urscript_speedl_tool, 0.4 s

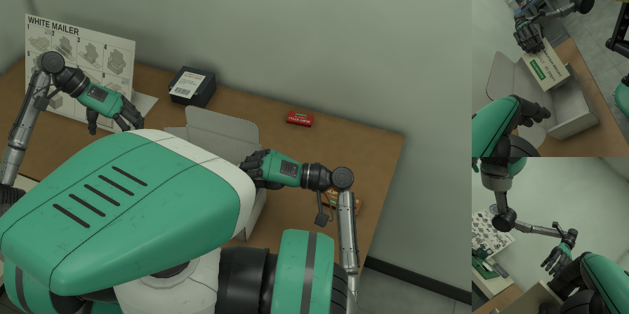R -31 884 678, -74 62 26, -64 -77 1, 0, tips 17 43 122, 21 57 126, 4 55 124, -12 52 121, -28 55 109. L -345 836 801, 1 100 0, -97 1 23, 96, tips 15 12 123, 21 -103 125, 4 -106 125, -13 -107 122, -28 -105 102. Base. Camera 1094, -4 76 65, 100 6 0

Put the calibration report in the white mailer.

speedl(in_tool([-0.036, 0.082, 0.112, 0.16, 0.02, -0.01]), a=5) # right
rq_move(255) # right
set_thumb([0.000, 0.000, 0.000]) # right
set_index([0.000, 0.000, 0.000]) # right
set_middle([0.000, 0.000, 0.000]) # right
set_ring([0.000, 0.000, 0.000]) # right
set_little([0.000, 0.000, 0.000]) # right
speedl(in_tool([0.000, 0.000, 0.000, 0.00, 0.00, 0.00]), a=5) # left
rq_move(0) # left
set_thumb([0.000, 0.000, 0.000]) # left
set_index([0.000, 0.000, 0.000]) # left
set_middle([0.000, 0.000, 0.000]) # left
set_ring([0.000, 0.000, 0.000]) # left
set_little([0.000, 0.000, 0.000]) # left
set_base([0.000, 0.000, 0.000])
